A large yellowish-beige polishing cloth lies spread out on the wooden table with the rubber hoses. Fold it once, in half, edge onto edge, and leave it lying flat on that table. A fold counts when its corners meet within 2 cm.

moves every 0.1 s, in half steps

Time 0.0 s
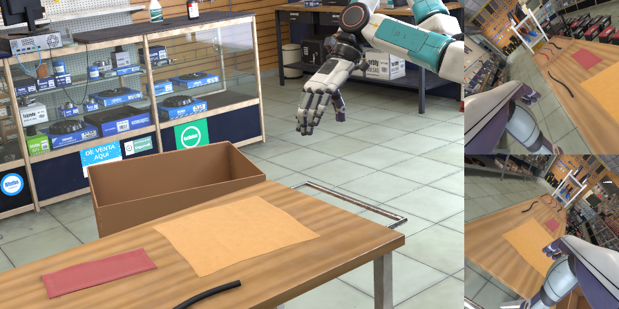C519 R552624666500600500417500444093t515490622i521603619m504605623r487605619l472601598e617515710 L539595566500600500583500556093t515510622i521397619m504395623r487394619l472398598e619569526

hold
R496498499t500504500i500497501m500496500r500496500l500498501 L501500502t500496500i500503501m500504500r500504500l500502501
R490496497t500507500i500494502m500493500r500493500l500495503 L501500504500502500500t500493500i500506502m500507500r500507500l500505503
R486494496t500510500i500491503m500490500r500490500l500493504 L500500506500504500500t500490500i500509503m500510500r500510500l500507504
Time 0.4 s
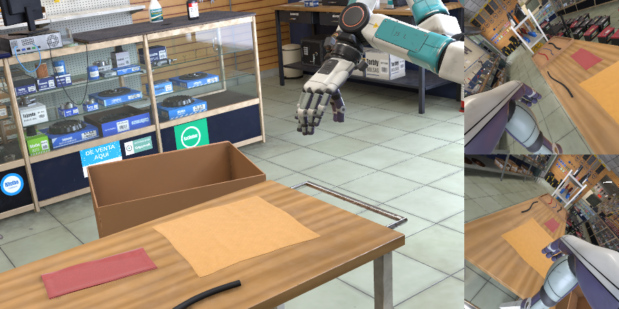C519 R551624666500600500417500444089t515496622i521599621m504600623r488600620l472598600e616515709 L539595566500600500583500555088t515504622i521401620m504400623r488400620l472402600e619569526

R486494496t500510500i500490503m500489500r500490500l500493503 L500498506500504500500t500490500i500510503m500511500r500510500l500507503
R485494496500502500500t500511500i500490502m500489500r500490500l501493503 L500498506t500489500i500510502m500511500r500510500l501507503
R482494497499502502500t500511500i500490501m500489500r500490500l501493503e493506504 L500498508500502500500t500489500i500510501m500511500r500510500l501507503
R484494498499502502500t500510500i500489501m500490500r500489500l500494502e499514518 L500500508500504500500t500490500i500511501m500510500r500511500l500506502
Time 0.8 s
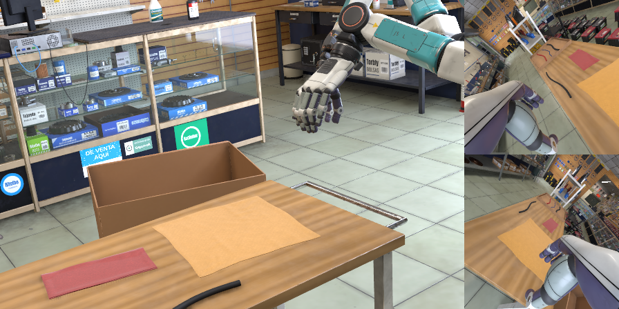C519 R547623665499600500417499445061t515509622i521586623m504586623r488586620l472589604e613514707 L539595568500600500585500553061t515491622i521414623m504415623r488413620l472411604e619569527

R481492495t500507500i500489500m500490500r500489500l500493502e497522528 L499500510500506500500t500493500i500511500m500510500r500511500l500507502
R453482484t500505500i500489500m500489500r500489500l500492502e484550552 L499500520500510500500t500495500i500511500m500510500r500511500l500508502
R422472475501502498500t500505500m500495500r500495500l500493502e464576565 L497500534500514500500t500495500m500505500r500504500l500507502
R409470476501504498500t500506500i500498500m500496500r500496500l500493502e447570544 L496502548500518500500t500494500i500502500m500504500r500504500l500507502
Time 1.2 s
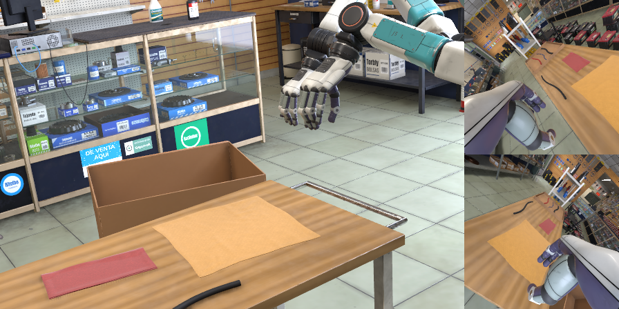C519 R534618661501600500416501446043t515517622i521574623m504575623r488575620l472580607e609525717 L538595574500600500589500546042t515483622i521426623m504425623r488424620l472420607e618569528

R407468476499504502500t500497500i500498500l500498500 L495500550500520500500t500503500i500502500m500501500l500501500
R410468474499506502500t501508498i500493499m500495499l500497500 L498500549500520500500t501492498i500508499m500506499l500503500
R410468474499506502500t500499500i500499500m500499500 L498502549500520500500t500502500i500501500m500501500
R407468476499506502500t500502500i500502500m500501500e435526479 L495502552500520500500t500498500i500498500
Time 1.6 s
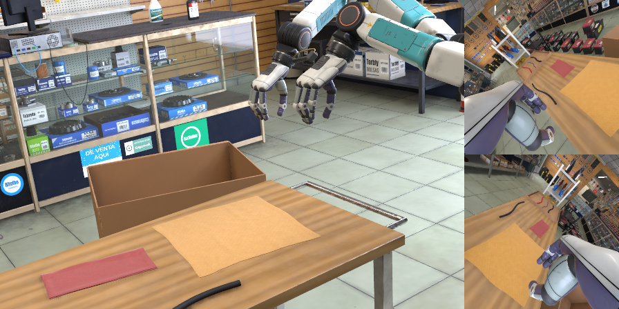C519 R513611656500600500414500449037t515520622i521571623m504572623r488573620l472576607e595535718 L537596585500600500595500531037t516481622i521430623m504428623r488426620l472424607e615570532

R407468476t500503500i500501500m500501500e435522471 L495502552500522500500t500497500i500498500m500499500
R408468474499504502500t500503500i500502500m500501500e435518463 L497502551502522501500t499497500i500498500m500499500
R408468474499506502500 L497502551502520501500e493486521
R409470476499506502500 L497502551500518500500e494468521
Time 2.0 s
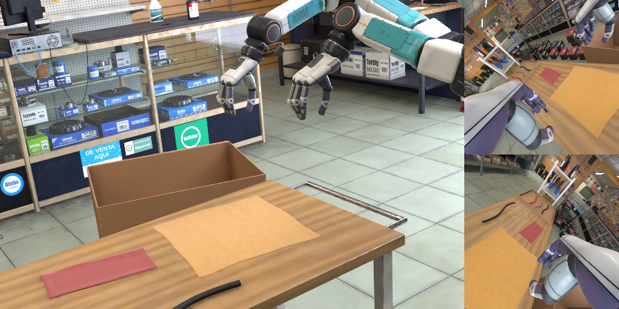C519 R492605650501600500412501453036t516522622i521573623m504573623r488573620l472575607e580539710 L536596597500600500599500515036t515478622i521427623m504427623r488426620l472425607e612569537

R409468476 L498500547500516500500e497470518
R410466474501502502500 L498498539500514500500e500472515
R416472474501504502500 L498500532500512500500e497476518
R431478478 L498500524e498478516
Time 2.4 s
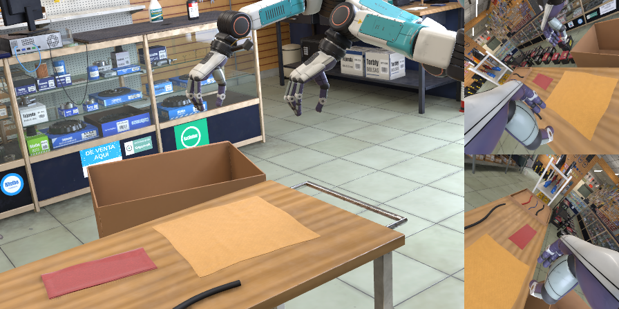C519 R473598645501600500411501455036t516522622i521573623m504573623r488573620l472575607e567541696 L536597605500600500600500505036t515478622i521427623m504427623r488426620l472425607e611563542

R454484486 L499500518502502501500e499484510
R479490494 L501498511e501490504
R495494497
hold
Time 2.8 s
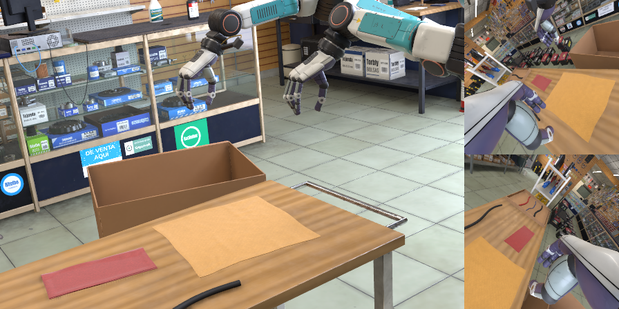C519 R469596644500600500411500455036t516522622i521573623m504573623r488573620l472575607e564542690 L535597607500600500600500505036t515478622i521427623m504427623r488426620l472425607e611560543

hold
R500500500
hold
R500502500 L502502501
R502508501e498518506 L502510501e494524498
R502520501e497532510 L500518500e490546499
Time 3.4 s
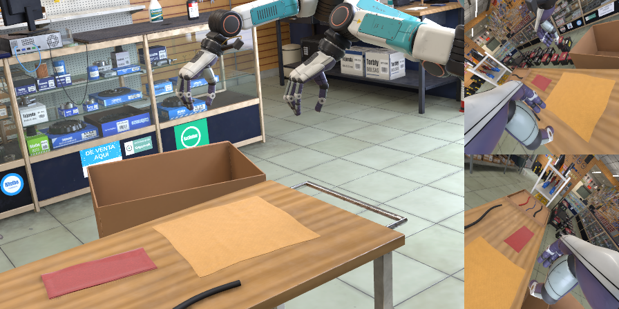C519 R469597644500600500411500455036t516522622i521573623m504573623r488573620l472575607e563544690 L536598607500600500600500505036t515478622i521427623m504427623r488426620l472425607e611562543

R500530500e496540509 L500528500e490554499
R498534499e496544507 L500534500e490558499
R500540500e496550509 L500542500e488566499
R500548500e496552509 L500550500e488568497
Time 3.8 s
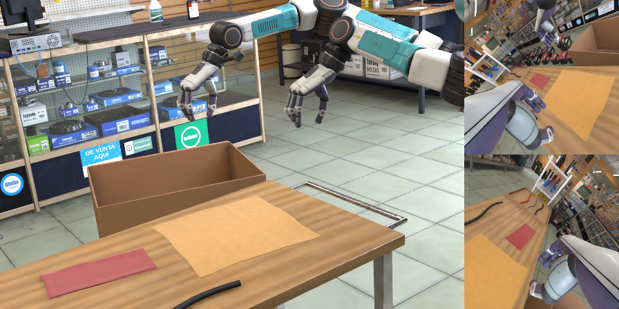C519 R468606644500600500411500455036t516522622i521573623m504573623r488573620l472575607e562554692 L535606607500600501600500505036t515478622i521427623m504427623r488426620l472424607e608576543

R500550500e496552507 L500552500e488566497
R502546501e496552507 L500546500e490562497
R502542499e497550505 L500544500e490560497
R500542500e495548505 L502542501e490558497
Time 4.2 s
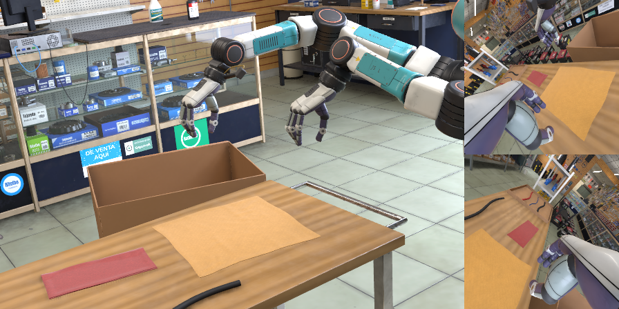C519 R468617644500600500411500455036t516522622i521573623m504573623r488573620l472575607e562565694 L535617607500600500600500505036t515478622i521427623m504427623r488426620l472424607e606590542

R500542500e495546505 L502540501e490554497
R502542501501500498500e497546505 L502542501e490554497
R502540501e495544503 L500540500e490552499
R500536500e497542503 L500536500501500498500e490548499
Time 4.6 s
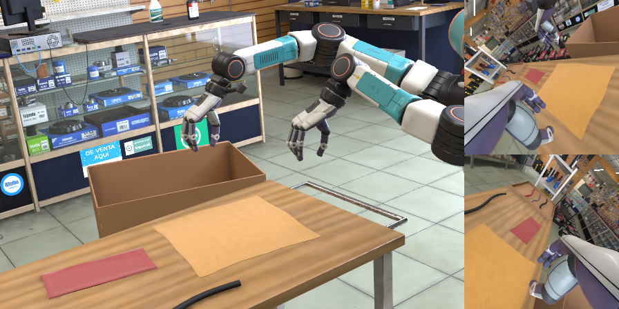C519 R468627644501600501411501455036t516522622i521573623m504573623r488573620l472575607e561576695 L535626607500600500600500505036t515478622i521427623m504427623r488426620l472424607e604602541

R500538500e497546505 L502538501e490552499
R500540500e497546505 L500538500e490552497
R500540500e497544505 L500540500e490552497
R502538501e498542506 L502538501e490550497
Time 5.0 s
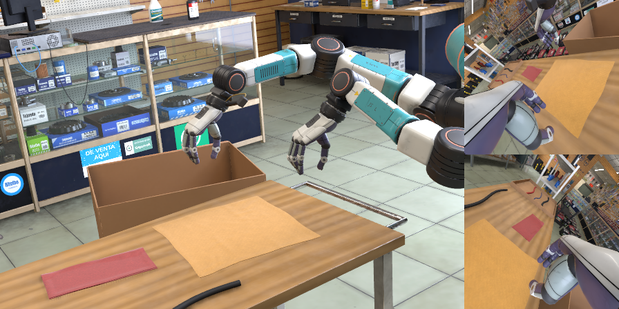C519 R468636644501600501411501455036t516522622i521573623m504573623r488573620l472575607e560586696 L535635607501600501600499505036t515478622i521427623m504427623r488426620l472424607e601614541

R502534501e498542506 L502536501e488548497
R502540501e497548505 L500540500e488554497
R501542498e496550507 L500542500e488556499
R500536500e497544505 L500536500e488550499
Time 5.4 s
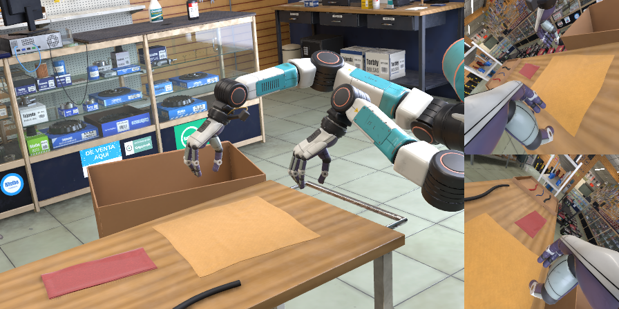C519 R468645644501600501411501455036t516522622i521573623m504573623r488573620l472575607e559596698 L535645607501600501600499505036t515478622i521427623m504427623r488426620l472424607e599626541

R502538501e497546505 L502538501e488552499
R502538501e496548507 L502538501e488554499
R500536500e497544505 L500536500e488550499
R502532501e498544506 L502534501e487550501
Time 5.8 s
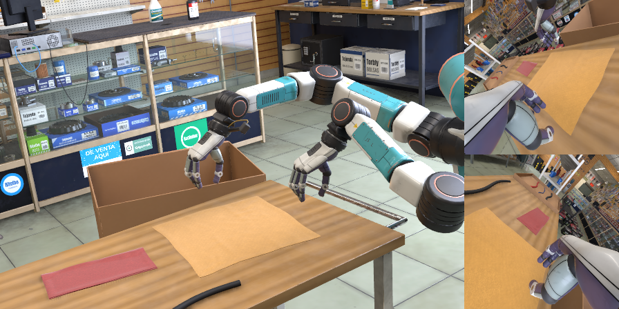C519 R468653644501600501411501455036t516522622i521573623m504573623r488573620l472575607e558606699 L535653607501600501600499505036t515478622i521427623m504427623r488426620l472424607e596637540

R502534501e498546508 L502536501e487554501
R502534501e498544508 L501534502e487552503
R502528501e498542506 L504528501e486548505
R502518501499500502500e498540506 L502518501499500502500e486542505
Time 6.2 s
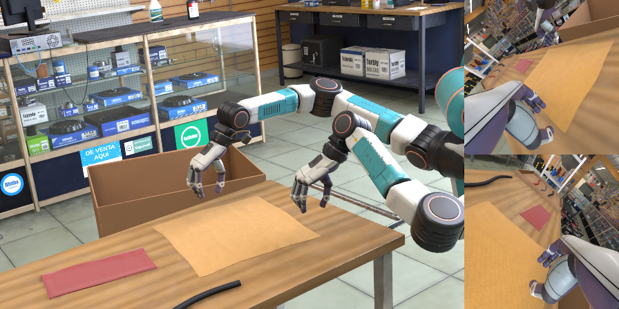C519 R468661644501600501411501455036t516522622i521573623m504573623r488573620l472575607e558616701 L535660607501600501600499505036t515478622i521427623m504427623r488426620l472424607e593649541

R502508501e501524504 L502510501e490530506
L503502503e497516505
R502496501
R504498501
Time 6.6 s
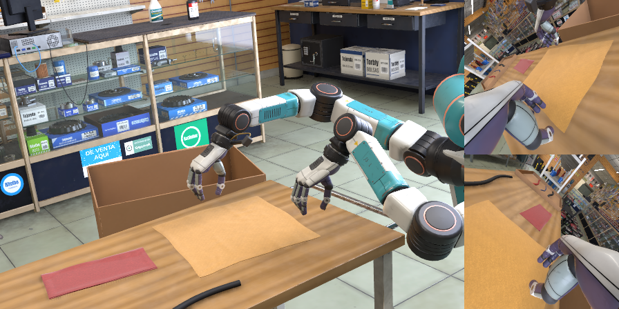C519 R469661644500600500411500455036t516522622i521573623m504573623r488573620l472575607e558619701 L536661607500600501600500505036t515478622i521427623m504427623r488426620l472424607e592652542

R502502501 L500502500
hold
R498500501 L497506503t500501500i500498500m500498500r500498500l500498500
L492526516e498490499
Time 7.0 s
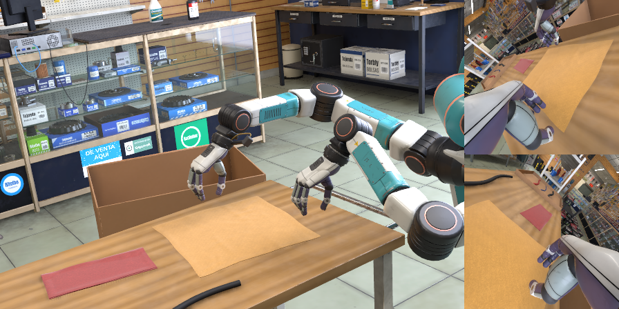C519 R469662644500600500411500455036t516522622i521573623m504573623r488573620l472575607e558619701 L535662607500600501600500505037t515478622i521426623m504426623r488426620l472424607e592653542

L489548528e499480496
L492560523498500499500l501501500e502482492
R502498499 L496560514l501501500e505484489
L498548508e505484487
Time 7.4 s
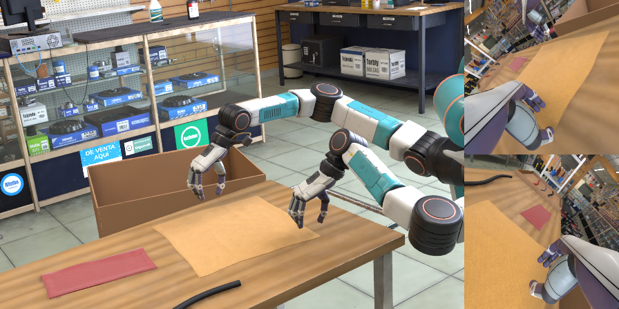C519 R469661644500600500411500455036t516522622i521573623m504573623r488573620l472575607e558619701 L533674612500600499600500505039t515479622i521425623m504425623r488424620l473423607e592649541

L499534504l500499500e503486490
L501526502e502490492
L500518500l500501500e502492494
Ll500501500
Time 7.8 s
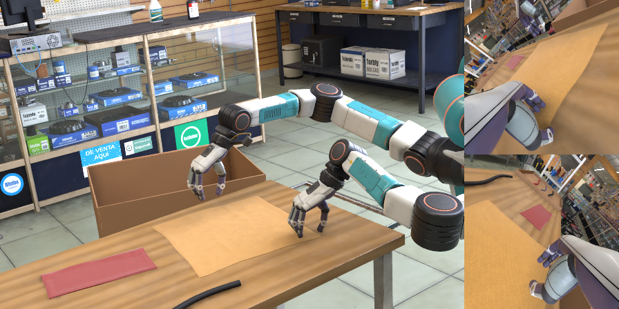C519 R469661644500600500411500455036t516522622i521573623m504573623r488573620l472575607e558619701 L533680613500600500600500505039t514479622i521425623m504425623r488424620l473423607e592645539

L502508501500502500500
Lt501501500l500501500
hold
Rt499499500i500501500m500501500r500502500l500501500 L504508499t501501501
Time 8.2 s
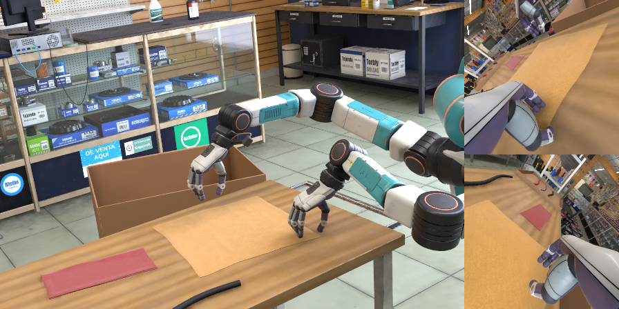C519 R469662644500600500411500455036t516522622i521573623m504573623r488573620l472575607e558619701 L533680613500600500600500504039t515479621i521425623m504425623r488424620l473425607e593645539

R499502496498498499500 L519506497e505484487
R500502492m500501500 L539506492e513464472
R500502492500498500500t500499500 L557506486t500504501e520452464
R501502490500496500500 L569506483t499506501m500501501e522448462
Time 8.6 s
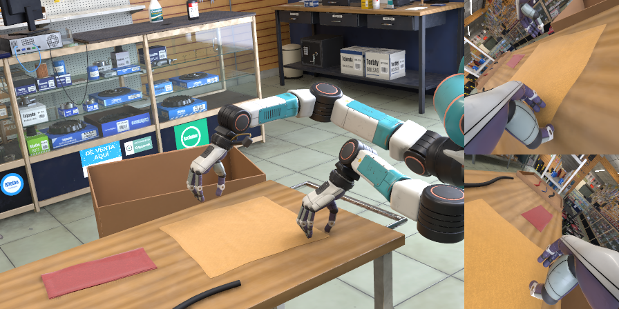C519 R469662643500600500411500454038t515521622i521574623m504574623r488575620l472576607e557619700 L541680611499600500600501504036t517476621i521425623m504424623r488424620l473425607e595638534

R501504488500496500500 L571506481t498507501e524454463
R502504486500496500500 L571506481t498508501
R502502486500496500500 L573506482
R500506484500496500500 L569506481t498506501
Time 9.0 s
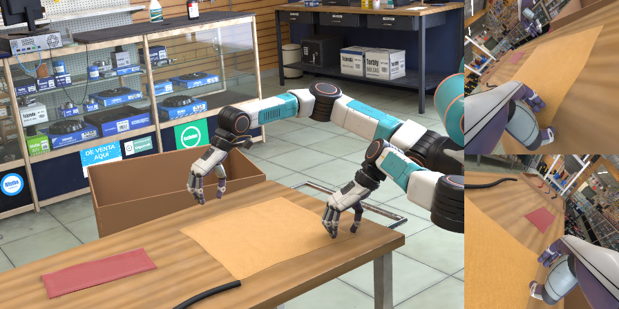C519 R469663640500600500413500451038t515521622i521574623m504574623r488575620l472576607e557618699 L556680607499600500600501504039t516480622i521425623m504425623r488424620l473425607e600632527

R499504481500494500500 L558506482
R501504480500494500500 L544504489
R499508479500496500500 L524492494
R499506479500496500500 L505476497m499501500
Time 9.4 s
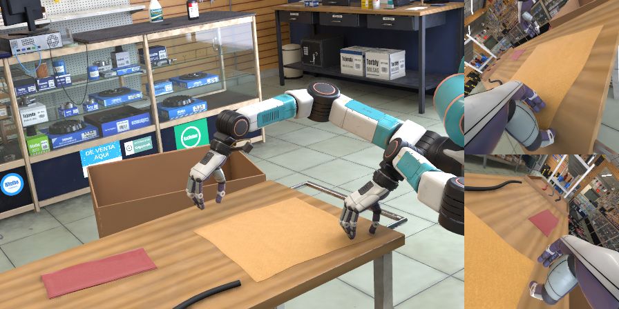C519 R468665635500600500415500448038t515521622i521574623m504574623r488575620l472576607e555617697 L565679604500600500600500504043t514483623i521425623m504425624r488424620l473425607e602631523

R501504482499496502500 L487450495500498500500t500498500m500500499
R502504484499496502500 L466440487500496500500t501496499e508470500
R502506484500494500500 L436460475500494500500e507482496
R501508482498494499500 L410484464500494500500e501504496
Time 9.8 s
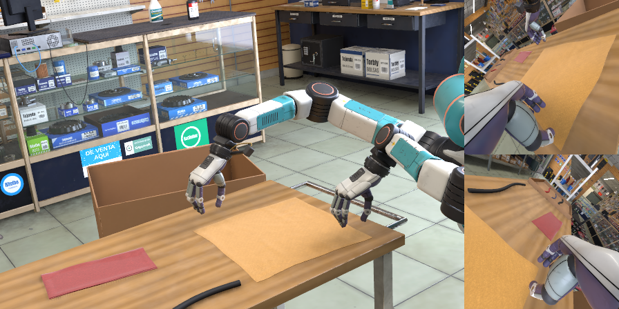C519 R469666631500600500417500444038t515521622i521574623m504574623r488575620l472576607e554617694 L557669601500600500600500507040t515481622i521425623m504425623r488424620l473425607e603626523

R499506481498496499500 L401496458500494500500t500499500e495512503
R500504484500496500500 L403498460500494500500e492514506
R502504486500496500500 L403498460499492502500e488512513
R501504488500496500500 L403500460499492502500e484512521
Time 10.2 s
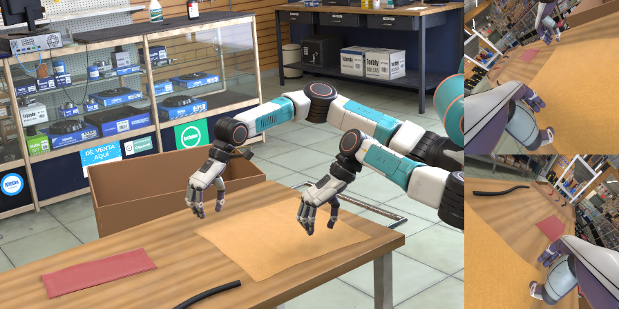C519 R468667627500600500419500442038t515521622i521574623m504574623r488575620l472576607e552617692 L534668592501600500599499513039t515480622i521425623m504425623r488424620l473425607e602629524

R501502488500496500500 L402500462499494502500e483508527
R501502488500496500500 L403500460499494502500e483494535
R501504490500496500500 L403500460499492502500e480488544
R500502492 L402500462499494502500e479498550
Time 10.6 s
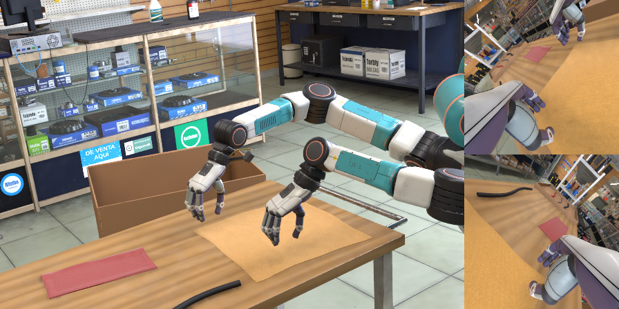C519 R468668625500600500421500439038t515521622i521574623m504574623r488575620l472576607e551617691 L512668583501600500598499518039t515480622i521425623m504425623r488424620l473425607e598628532

R502502494500498500500 L406500463499496502500
R502500494 L414500465499496502500
R501500496 L436500477499496504500
R501500496 L460498486
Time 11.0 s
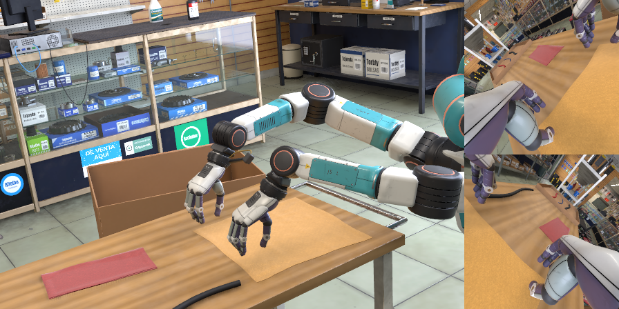C519 R468669623500600500421500438038t515521622i521574623m504574623r488575620l472576607e551617690 L494669576501600500598499521039t515480622i521425623m504425623r488424620l473425607e592631546

L481498493
R500500500
L499500504
hold
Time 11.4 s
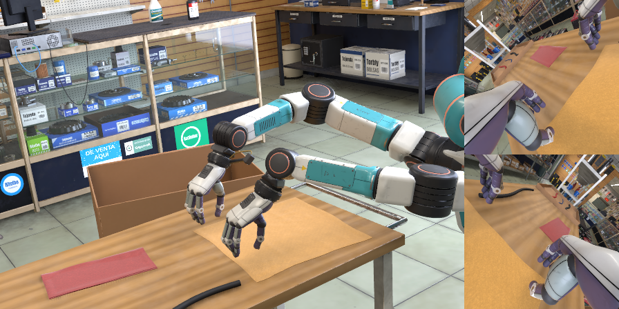C519 R468669623500600500421500438038t515521622i521574623m504574623r488575620l472576607e551617690 L491669575500600500598500521039t515480622i521425623m504425623r488424620l473425607e592632549

hold
hold
R502498501
R504496499 L504498499
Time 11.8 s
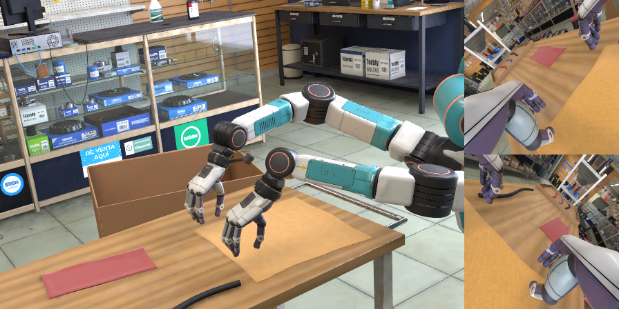C519 R468669623500600500421500439038t515521622i521574623m504574623r488575620l472576607e551616690 L491669575500600499598500521039t515480622i521425623m504425623r488424620l473425607e592632549

hold
hold
hold
R498514491500498500500 L504516493500498500500
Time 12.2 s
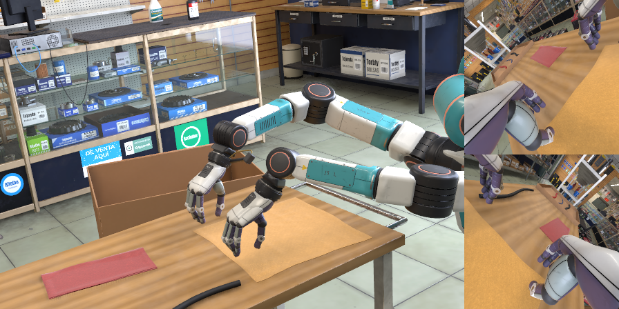C519 R468669623500600500421500438039t515521622i521574623m504574623r488575620l472576607e551616690 L492669575500600499598500521039t515480622i521425623m504425623r488424620l473425607e592632548

R498530483500496500500 L507530487
R498536483500496500500 L507536487501496498500
R499532489500496500500 L506532493500494500500
R500526494500496500500 L505526497
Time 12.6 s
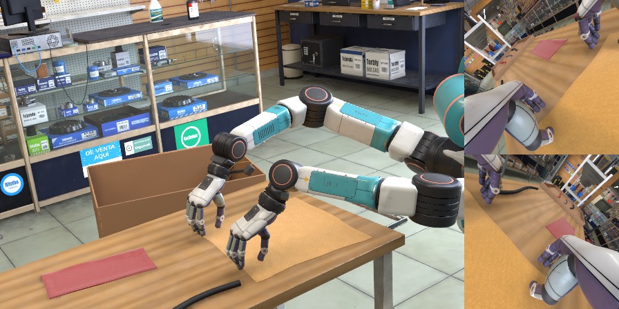C519 R468677620500600500423500436039t515521622i521574623m504574623r488575620l472576607e549618687 L493677573500600499597500524039t515480622i521425623m504425623r488424620l473425607e592636544

R501522496 L503522497500498500500
R502518499 L501516498
R502514501 L501514502
hold
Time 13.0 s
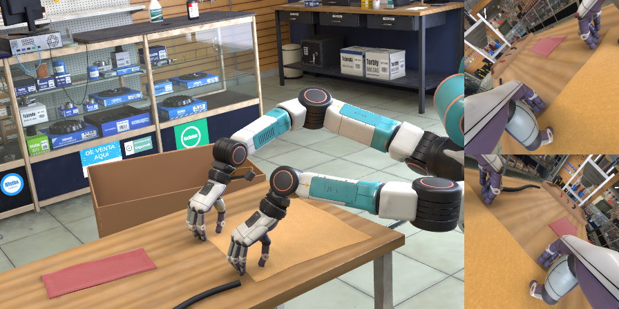C519 R468680620500600500423500436037t515522621i521574623m504574623r488575620l472576607e548619687 L493680573500600499597500525038t514479621i521425623m504425623r488424620l473425607e592638543

R499508502500498500500 L500506500
Rt500498501
R500506500t500498501 Lt501501501
Rt500500501i500499500m500499500r500497500l501493501 Lt501500501i500501500m500501500r500503500l500507501
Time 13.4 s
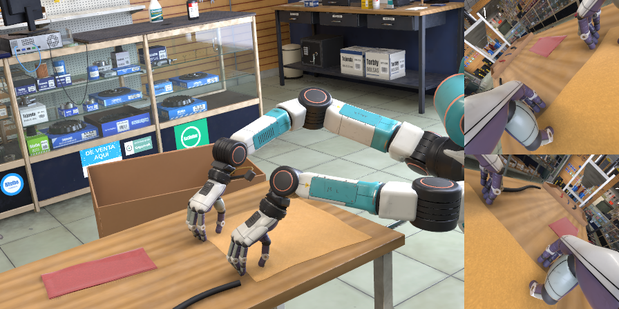C519 R468680619500600500424500435038t515521622i521574623m504574623r488575620l472576607e548620687 L493680572500600499597500525039t515479622i521425623m504425623r488424620l473425607e592638543

Rt500504500i500495500m500495500r500494500l501490501 Lt501496500i500505500m500504500r500506500l500510501
Rr500494500 L500506500t500496500r500506500l500507500
R499508502t500505500i500495500m500495500r500494500l500498500 Lt500496500i500505500m500504500r500506500l500501500
R499508504i500495500m500495500r500494500l500502500 Lt500496500i500505500m500504500r500506500l500499500
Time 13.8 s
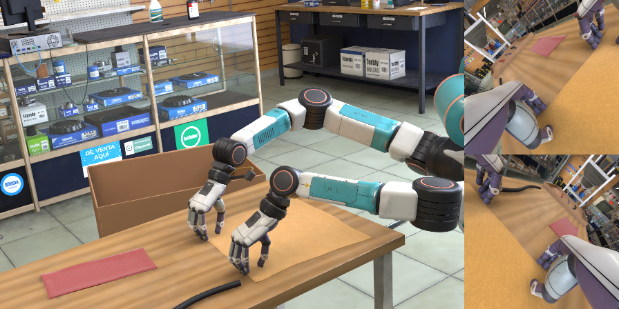C519 R468680619500600500424500435029t515525622i521568623m504568623r488568620l473568608e548620687 L494680572500600499597500525030t515476622i521431623m504430623r488432620l472433608e592638543

Rt500504500i500495500m500495500r500494500l500501500 Li500505500m500504500r500506500l500503500
R499508502t500504500i500495500m500495500r500494500 Lt500496500i500505500m500504500r500506500l500501500
Rt500504500i500495499m500495500r500494500l500501500 Li500505499m500504500r500506500
Rt500504500i500495499m500495500r500494500 Lt500497500i500505499m500504500r500506500l500503500
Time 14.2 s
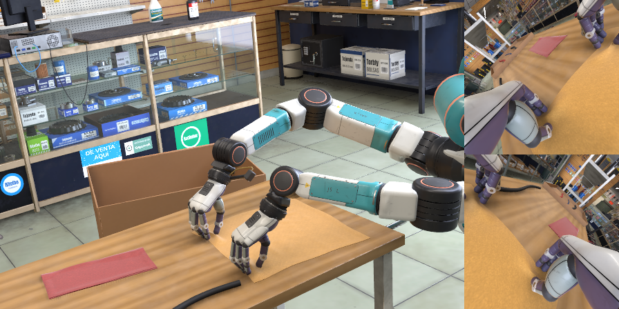C519 R468680619500600500424500435018t515529622i521562622m504562623r488560620l473569608e548620687 L494680572500600499597500525021t515472621i521437623m504435623r488440620l472434608e592638543

Rt500504500m500495500r500494500 Lt500497500i500504499m500504500r500506500l500507500
Rt500504500i500499500m500495500r500494500 Lt500497500i500501500m500504500r500506500l500508500
Rm500495500r500494499l500501500 Lt501497500m500504500r500506500l500508499
Rt500504500m500495500r500494499l500505500 Lt501497501m500504500r500506500l500506499
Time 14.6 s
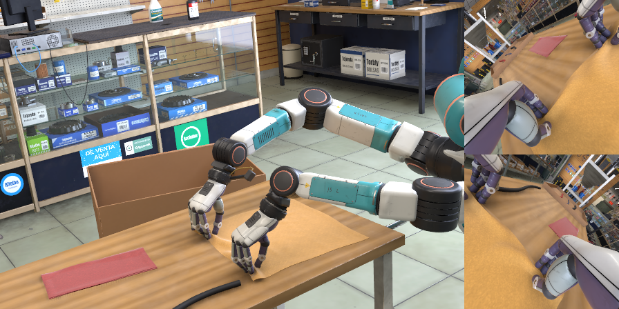C519 R468680619500600500424500435010t515533621i521560622m504556623r488552619l472570608e548620687 L494680572500600499597500525014t515469621i521439622m504440623r488448620l472444607e592638543

Ri500499500m500495500r500495500 Lt500497501i500501500m500504500r500506499l500504499
Rt500504501m500495500 Lt500496501m500504500
Rt500504501i500498500m500495500 Lt500495500m500504500
Rt500504500i500496499m500495500 Lt500495500i500502499m500504500l500499501
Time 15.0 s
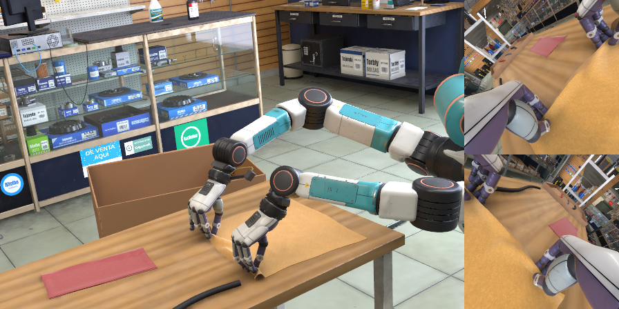C519 R468679619500600500424500435002t515537622i521558622m504550623r488548620l472574608e548620687 L493680572500600499597500525006t514464622i521440622m504445623r488452619l472446607e592638543

Rt500505500i500495499 Lt500495500i500504499m500504500
Rt500505500 Lt500496500i500501500m500504500
Rt501504500i500497499 L498506499t500496500i500498500m500505500l501504499
Rt501501499i500496499 Lt500496501i500499501m500505500l501505499
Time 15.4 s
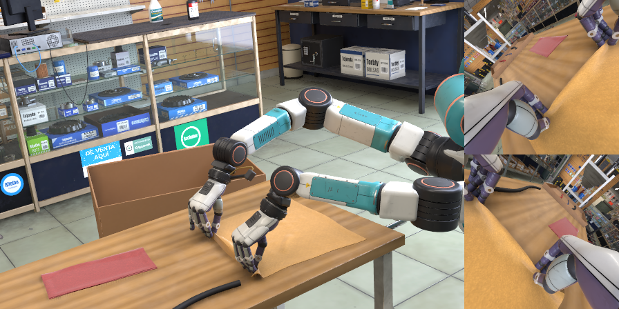C519 R468679619500600500424500435000t514538623i521554621m504550624r488548620l472574608e548620687 L494680572500600499597500525001t515461622i521441622m504449624r488453619l472448607e592638543

R499510502 Lt500499500i500503499
Li500505499m500502499
Ri500495499 Lt500500499i500503499
Rt501507498i500498499m500497498 Li500498501
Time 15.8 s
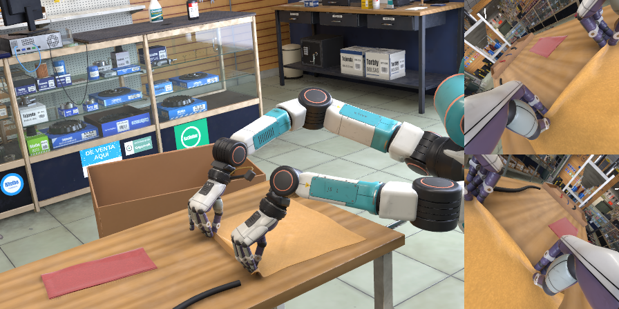C519 R468679619500600500424500435000t515537622i522551620m504549624r488548620l472574608e548620687 L493680572500600499597500525000t515462622i521444621m504450624r488453619l473450606e592638543

Rt502513496i499495499m500495498 Li500501500
Rt502518493i499493497m501494497 Li500505499
Li500505499
Li500505499
Li500505498
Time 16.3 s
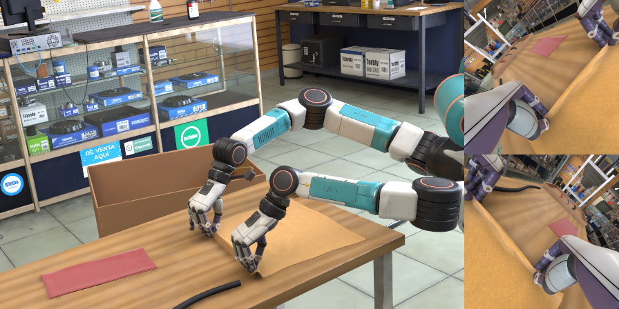C519 R468679619500600500424500435000t515539622i522552620m504549624r488548620l472574608e548620687 L493680572500600499597500525000t514462622i522447621m504450624r488453619l473450606e592638543

hold
Lt501494498i499503499m500503499
Lt502488496i499505499m501505498
Lt502483493i499508497m501506497
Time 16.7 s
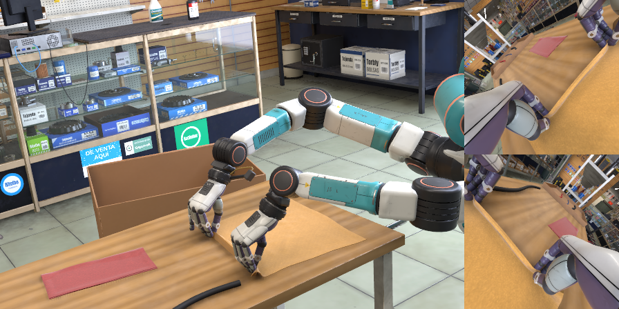C519 R468679619500600500424500435000t515539622i522552620m504549624r488548620l472574608e548620687 L493680572500600499597500525000t515461622i521448620m504450624r488453619l473450606e592638543

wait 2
R502506501 L502504501
R502496501 L502496501
R504484501 L501482502e501484502
R509462504 L507462506e503470503
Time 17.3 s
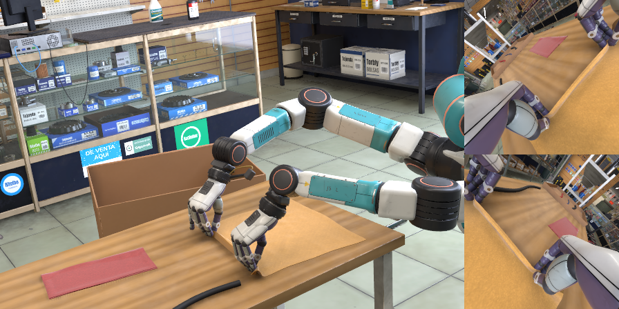C519 R468678619500600500424500435000t515539622i522552620m504549624r488548620l472574608e548619688 L493678573500600499597500525000t515461622i522447620m504450624r488453619l473450606e592636543

R514448508 L514448508e507472496
R516450508 L518448509e508474494
R516460508 L516458508e508476494
R513476507 L511476507
